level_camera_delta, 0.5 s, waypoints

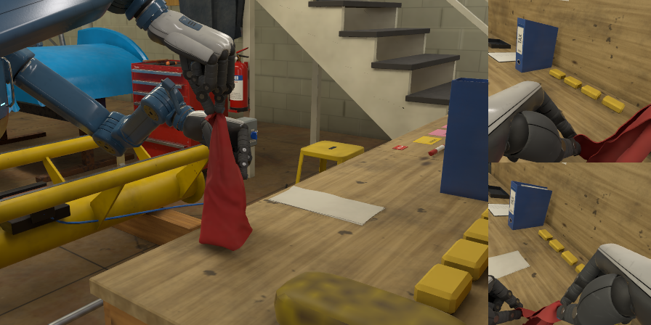R -57 165 984, 12 97 22, 98 -8 -19, 0, tips 22 54 178, 24 73 178, 9 64 89, -14 61 79, -31 60 72. L -16 337 1083, 26 65 -71, -96 7 -29, 0, tips 20 -58 178, 24 -76 179, 9 -64 89, -15 -61 79, -31 -60 72. Camera 1345, 0 28 96, 100 1 0

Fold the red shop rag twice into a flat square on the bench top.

R483499478495478497500t501524492i504478492m500500500r500500500l501500500 L506472500515518497500t503475491i503522491m500500500r500500500l501500501
